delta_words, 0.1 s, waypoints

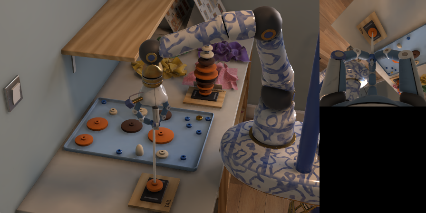R -27 899 1313, 0 100 0, -20 0 98, 16, tips 0 -17 131, 14 6 131, -14 7 131. Base. Camera 1184, 0 54 84, 100 1 0

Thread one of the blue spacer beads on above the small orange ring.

R down 4 tipaway 0 close 15t500506497i493495495m508495495 B500500500
